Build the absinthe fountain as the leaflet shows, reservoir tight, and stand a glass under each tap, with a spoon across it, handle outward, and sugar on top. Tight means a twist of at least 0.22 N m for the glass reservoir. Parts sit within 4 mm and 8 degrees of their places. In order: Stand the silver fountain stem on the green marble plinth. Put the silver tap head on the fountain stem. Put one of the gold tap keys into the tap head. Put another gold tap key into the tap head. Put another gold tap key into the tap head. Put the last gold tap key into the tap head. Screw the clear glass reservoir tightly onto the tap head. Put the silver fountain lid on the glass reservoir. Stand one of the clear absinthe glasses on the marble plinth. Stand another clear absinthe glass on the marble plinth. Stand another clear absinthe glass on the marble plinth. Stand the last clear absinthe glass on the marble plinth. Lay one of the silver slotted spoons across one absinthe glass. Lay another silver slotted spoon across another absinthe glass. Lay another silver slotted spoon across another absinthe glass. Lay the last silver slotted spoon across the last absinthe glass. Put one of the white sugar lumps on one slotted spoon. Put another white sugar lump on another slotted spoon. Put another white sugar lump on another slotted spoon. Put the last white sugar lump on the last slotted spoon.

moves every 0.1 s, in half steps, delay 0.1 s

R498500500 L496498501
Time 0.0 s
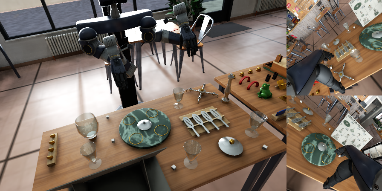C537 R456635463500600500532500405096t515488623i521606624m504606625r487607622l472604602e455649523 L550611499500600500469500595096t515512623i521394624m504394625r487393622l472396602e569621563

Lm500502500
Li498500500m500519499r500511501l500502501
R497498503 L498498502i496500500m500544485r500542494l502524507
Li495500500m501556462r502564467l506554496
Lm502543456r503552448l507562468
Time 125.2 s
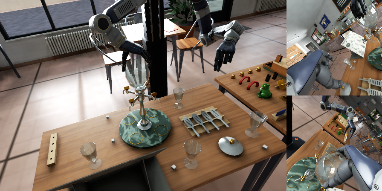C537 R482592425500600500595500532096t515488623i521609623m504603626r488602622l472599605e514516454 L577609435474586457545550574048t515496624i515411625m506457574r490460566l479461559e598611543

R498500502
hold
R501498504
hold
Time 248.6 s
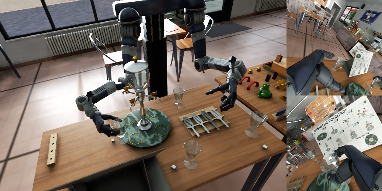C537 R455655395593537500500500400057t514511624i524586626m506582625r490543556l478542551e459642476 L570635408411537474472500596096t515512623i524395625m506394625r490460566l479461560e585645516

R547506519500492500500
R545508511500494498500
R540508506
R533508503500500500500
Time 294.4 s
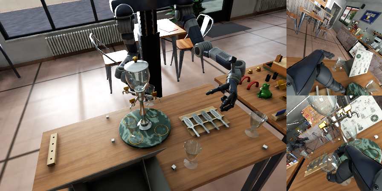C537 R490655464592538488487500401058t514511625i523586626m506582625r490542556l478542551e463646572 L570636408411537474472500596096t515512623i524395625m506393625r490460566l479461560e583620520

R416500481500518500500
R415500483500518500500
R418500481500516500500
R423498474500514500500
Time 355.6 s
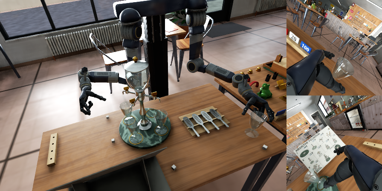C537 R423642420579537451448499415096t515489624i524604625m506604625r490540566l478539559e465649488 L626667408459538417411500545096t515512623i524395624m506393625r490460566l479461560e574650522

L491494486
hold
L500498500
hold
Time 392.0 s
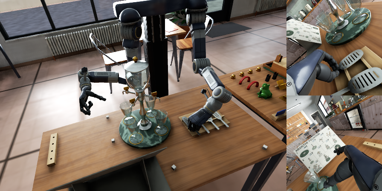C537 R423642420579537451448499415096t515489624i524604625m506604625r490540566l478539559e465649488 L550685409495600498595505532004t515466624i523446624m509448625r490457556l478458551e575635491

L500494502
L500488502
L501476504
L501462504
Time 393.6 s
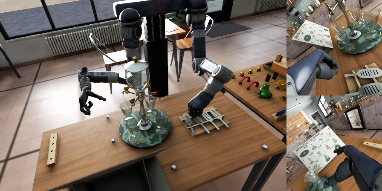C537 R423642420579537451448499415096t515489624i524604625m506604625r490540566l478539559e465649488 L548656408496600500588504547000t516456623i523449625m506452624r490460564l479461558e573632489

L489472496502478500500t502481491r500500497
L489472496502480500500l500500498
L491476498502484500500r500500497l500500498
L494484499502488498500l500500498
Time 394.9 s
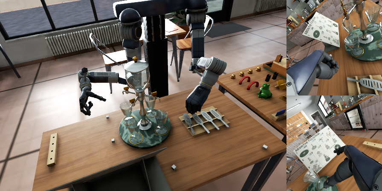C537 R423643420579538451448499415096t515489624i524604625m506604625r490540566l478539559e465650488 L544650406497600502576501565000t516453622i524448625m505455623r490458556l478459551e570633488

R500552502e502544502 L502550502e501546504
R501548504e500542502 L503548503e501544504
R501540504e500540502 L501542504e500542502
R500536502e500540500 L500536502e500540500
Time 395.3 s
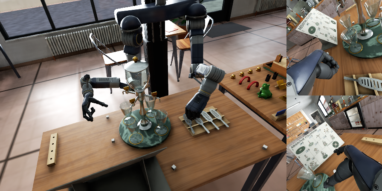C537 R423653420579537451448500415096t515489624i524604625m506604625r490540566l478539559e466660488 L544659406497600502576501565000t516453622i524448625m505455623r490457556l478458551e570643488

R500534502e500540498 L500534502e500540498
R500524502e497538495 L500524502e499536494
L500510502
hold
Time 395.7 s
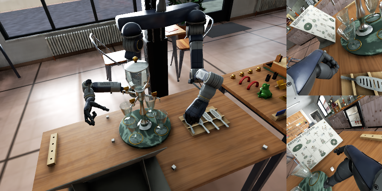C537 R423661420579537451447499415096t515489624i524604625m506604625r490540566l478539559e466669488 L544668406497600502576501565000t516453622i524448625m505455623r490457556l478458551e570651488

hold
hold
R502500502
Lt502484493i497511496m500504498
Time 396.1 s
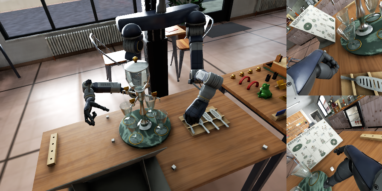C537 R423662420579537451448499415096t515489624i524604625m506604625r490540566l478539559e465669488 L544668406497600502576501565000t516453622i524448625m505455623r490457556l478458551e570652488

Lt501493497i499501500m500506494
Lt499514504i500482504m500510481r500501502l500500501
Lt498537505i497460502m500508464r500501503
Lt496553502i494456499m501500459r500502507l501502505
Lt498544498i492466495m501493471r500502508l500502505
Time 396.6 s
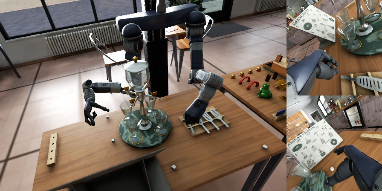C537 R423662420579537451448499415096t515489624i524604625m506604625r490540566l478539559e465669488 L544668406497600502576501565003t516465626i524431629m505464604r490458557l478458551e570652488

Lt501528495i495481495m501494489
Li496491497m500497497r500500504l500500502
Lm500498498l500500502
hold
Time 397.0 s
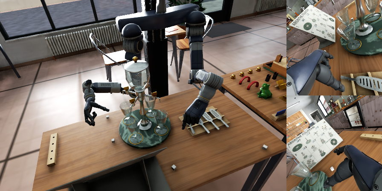C537 R423662420579537451448499415096t515489624i524604625m506604625r490540566l478539559e465669488 L544668406497600502576501565068t515510624i517397625m506458576r490460565l478460556e570652488

Ll500500502
Ll501501502
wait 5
L506500507502502502500t499491501i500504501
L511504512505504503500t499483502i500511502
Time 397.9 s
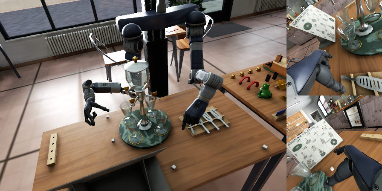C537 R423662420579537451448499415096t515489624i524604625m506604625r490540566l478539559e465669488 L544668406497600502576501565072t516512623i515395624m506456574r490459566l479461560e570652488

L519510521509510506500t500484501i500511501
L526516527514514509500t500487500i500513500
L531518532519516510500t500489500i500511500
L530518535519518510500t500487500i500512500
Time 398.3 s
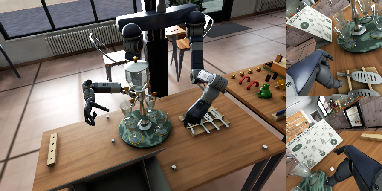C537 R423662420579537451448499415096t515489624i524604625m506604625r490540566l478539559e465669488 L547670410493599509580500560048t515495624i515408625m506456574r490459566l479461560e572652488

L530520535519518510500t500493500i500512500
L528520535519518510500t500496500i500510500
L527520533519518510500t500498500i500505500
L529518533519518510500i500502500
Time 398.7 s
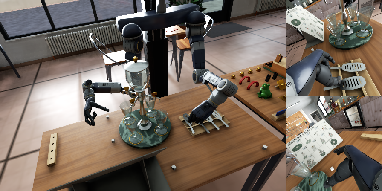C537 R423662420579537451448499415096t515489624i524604625m506604625r490540566l478539559e465669488 L553674417488597522587499550031t515484624i515421625m506456574r490459566l479461560e575650486

L527518533519516510500t500501500i500502500
L523518532518516508500t500495499i500508499m500500499r500500499l500499499
L516514525513512505500t500499500i500501500m501500500r500501500l500499500
L512508516507506505500m500500501
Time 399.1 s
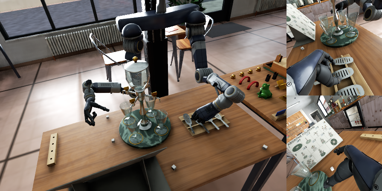C537 R423662420579537451448499415096t515489624i524604625m506604625r490540566l478539559e465669488 L559679425485591539593500536027t515483624i515426625m506456574r490459566l479461559e579648485

Lt500501500m500500501l500500501
L503500503502502500500
hold
L500498502500500500500
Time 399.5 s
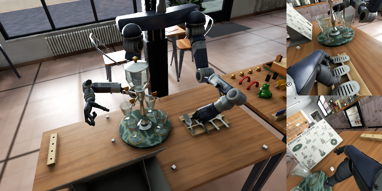C537 R423662420579537451448499415096t515489624i524604625m506604625r490540566l478539559e465669488 L560680427484589543594500533026t515482624i515425625m506456574r490460566l479461560e580648484

L500498502
Le483498496
Le467494491
Le463490489
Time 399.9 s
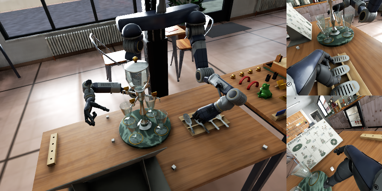C537 R423662420579537451448499415096t515489624i524604625m506604625r490540566l478539559e465669488 L560680427485589543594500533026t515482624i515425625m506456574r490460566l479461560e579647484

Le463488488
Le463486488
Le465484487
Le466480487
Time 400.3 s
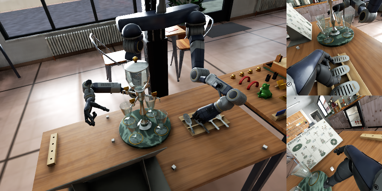C537 R423662420579537451448499415096t515489624i524604625m506604625r490540566l478539559e465669488 L560680427484589543594501534026t515482624i515425625m506456574r490460566l479461560e570645482

Le468478486
Le468476486
Le470474484
Le472470485
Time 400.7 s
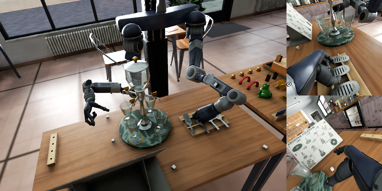C537 R423662420579537451448499415096t515489624i524604625m506604625r490540566l478539559e465669488 L560680427484589543594501534026t515482624i515425625m506456574r490460566l479461560e563641479

Le474468485
Le476466485
Le478466484
Le482464483
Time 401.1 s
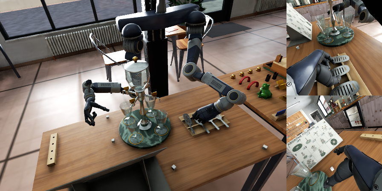C537 R423662420579537451448499415096t515489624i524604625m506604625r490540566l478539559e466669488 L560680427484589543594501534026t515482624i515425625m506456574r490460566l479461560e557635476

Le485462485
Le486460484
hold
hold
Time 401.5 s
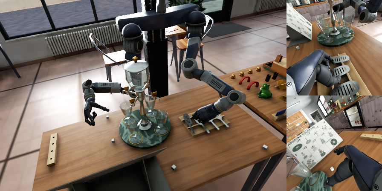C537 R423662420579537451448499415096t515489624i524604625m506604625r490540566l478539559e465669488 L560680427484589543594501534026t515482624i515425625m506456574r490460566l479461560e553626473

hold
hold
Le509518506
Le517536513
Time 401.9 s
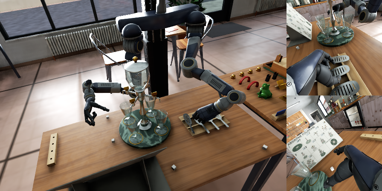C537 R423662420579537451448499415096t515489624i524604625m506604625r490540566l478539559e465669488 L560680427484589543594500533026t515482624i515425625m506456574r490460566l479461560e553626472

Le520540516
Le521536514
Le525534513
Le528532515
